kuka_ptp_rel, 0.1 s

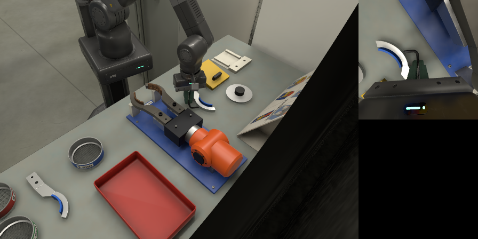R joints -25 44 101 0 36 -137, 477 123 17, 0 0 -100, -31 -95 0, 6. Torso joints 436. Base. Camera 1059 -277 723, -55 34 -76, 51 86 2

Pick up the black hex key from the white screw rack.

PTP_REL {A1 0.05, A2 -0.11, A3 -0.04, A4 0.00, A5 0.15, A6 -0.04}
GRIP(4.2)
